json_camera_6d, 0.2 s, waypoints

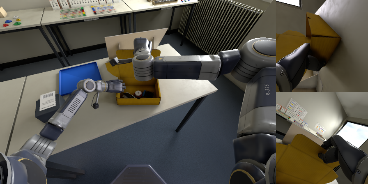R 2 -193 575, -1 -1 100, 0 -100 -1, 0, tips 15 39 123, 24 51 125, 6 51 125, -10 43 56, -22 42 51. L -123 -18 756, 5 -3 100, -100 0 5, 4, tips 15 -39 123, 20 -58 125, 5 -58 124, -12 -59 121, -28 -58 109. Base. Head 0 52. Camera 1459, 0 -62 -78
{"right": {"position": [0.002, -0.193, 0.575], "rotation": [-1.000, -0.002, -0.006, 0.003, -1.000, -0.010], "gripper": 0.000, "thumb": [0.015, 0.039, 0.123], "index": [0.024, 0.051, 0.125], "middle": [0.006, 0.051, 0.125], "ring": [-0.010, 0.043, 0.056], "little": [-0.022, 0.042, 0.051]}, "left": {"position": [-0.123, -0.018, 0.756], "rotation": [0.001, 1.000, 0.026, -0.999, 0.000, 0.047], "gripper": 0.004, "thumb": [0.015, -0.039, 0.123], "index": [0.020, -0.058, 0.125], "middle": [0.005, -0.058, 0.124], "ring": [-0.012, -0.059, 0.121], "little": [-0.028, -0.058, 0.109]}, "base": [0.000, 0.000, 0.000], "head": [0.002, 0.901]}

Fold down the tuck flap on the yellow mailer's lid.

{"right": {"position": [0.003, -0.186, 0.576], "rotation": [-1.000, 0.004, 0.001, -0.004, -0.985, -0.174], "gripper": 0.000, "thumb": [0.020, 0.072, 0.106], "index": [0.018, 0.032, 0.115], "middle": [0.005, 0.034, 0.114], "ring": [-0.010, 0.043, 0.056], "little": [-0.022, 0.042, 0.051]}, "left": {"position": [-0.123, -0.016, 0.760], "rotation": [0.003, 0.999, 0.044, -0.999, 0.001, 0.048], "gripper": 0.000, "thumb": [0.020, -0.071, 0.106], "index": [0.020, -0.041, 0.117], "middle": [0.005, -0.051, 0.121], "ring": [-0.012, -0.054, 0.120], "little": [-0.027, -0.056, 0.108]}, "base": [0.001, 0.000, 0.000], "head": [0.004, 0.898]}
